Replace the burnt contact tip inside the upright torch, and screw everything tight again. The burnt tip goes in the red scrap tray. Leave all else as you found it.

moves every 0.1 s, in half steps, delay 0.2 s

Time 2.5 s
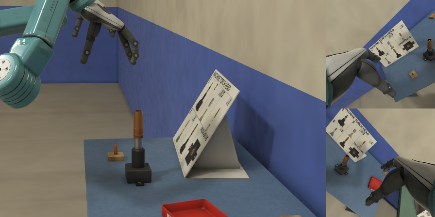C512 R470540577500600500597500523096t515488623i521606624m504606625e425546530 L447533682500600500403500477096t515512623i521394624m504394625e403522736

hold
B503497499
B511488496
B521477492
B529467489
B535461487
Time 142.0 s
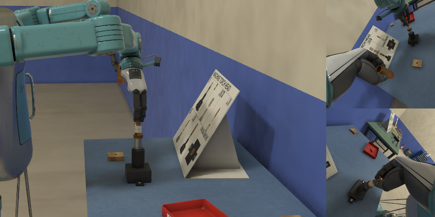C512 R486587625500600499505499400002t514536624i523553625m506554624e467526583 L467564707500600501412500548018t515470624i525437625m507437624e380527745

R502500499502524499500e478452525
hold
Rt501510497m500497499
Rt501508498i499495498
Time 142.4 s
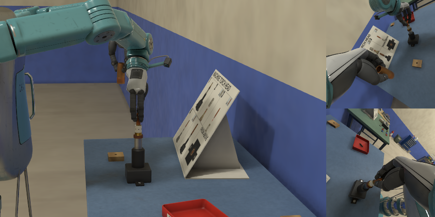C512 R486587625500600500487500401002t514537624i523553625m506554624e463518588 L467564707500600501412500548018t515470624i525437625m507437624e380527745

Ri499496498m500498499
Rt501503499i500498499m500499499
R502500499500498500500t500500499i500501500m500501500
R502500499500492500500t500499500i500501500m500501500e503502492
R500500500500486500500t500498500i500502500m500502500e506504493
R499500498500470500500t500498500i500502500m500503500e512506482
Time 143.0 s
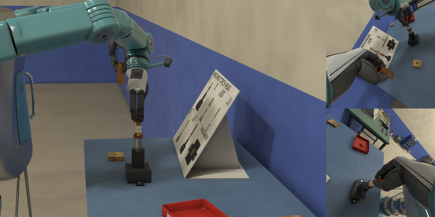C512 R486587625500600500490500400005t514535624i524555625m506555624e463518588 L467564707500600501412500548018t515470624i525437625m507437624e380527745

R500500500500450500500t500496500i500506500m500506500e517510469
R500500500500426500500t501492500i500511500m500510500e524518455
R500502500498406501500e530532442
R500500500500398500500t501496501m501505501e530534433
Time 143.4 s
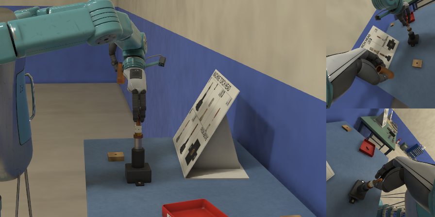C512 R487586624500600500526500403015t514531624i523560625m506561624e467520582 L467564707500600500412500548018t515470624i525437625m507437624e380527745

R501500502500396500500
R501500502500396500500e515474433
R498500501500396500500
R497500499500396500500
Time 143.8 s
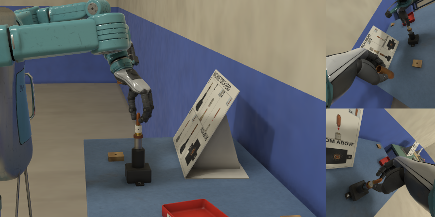C512 R487587625500600500580499440025t515526625i524567625m507566625e472522568 L467564706500600500412500548018t515470624i525437625m507437624e380527745

R499500498500396500500t500500499
R501500497499396503500
R501500497499396503500
R502500499501396502500e491500413
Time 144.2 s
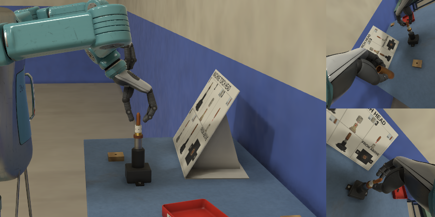C512 R486587625501600499599499514024t515527625i524567625m507566625e473519549 L467564706500600500412500548018t515470624i525437625m507437624e380527745

R502500499501396502500
R502500499501406502500
R502500499501420502500
R502500499501428502500
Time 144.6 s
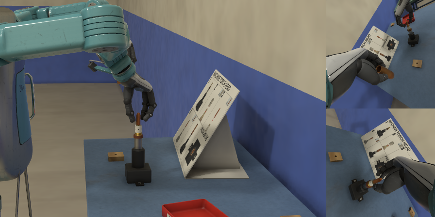C512 R486587624501600499556501583025t515527624i524567625m507566625e471519534 L467564706500600500412500548018t515470624i525437625m507437624e380527745

R503498501503428501500
R503498501502428499500
R502502499500426500500
R499502498498416501500
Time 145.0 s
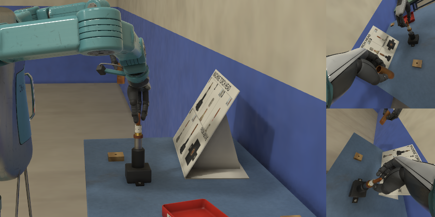C512 R486586624500600500512500599025t515527624i524567625m507566625e471523532 L467564707500600500412500548018t515470624i525437625m507437624e380527745

R500502500498404501500
R498500501500398500500
R498502501500396500500
R499502503499394498500e503506610 Lt504473489
